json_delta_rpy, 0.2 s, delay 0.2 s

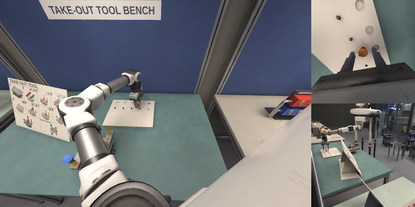R 819 -220 51, 1 0 -100, 73 -69 1, 49. Base. Camera 242 -40 628, 62 -35 -70, -49 -87 0

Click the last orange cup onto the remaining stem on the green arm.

{"arm": {"position": {"x": -0.9, "y": 0.5, "z": -0.3}, "grip": 0.09}}
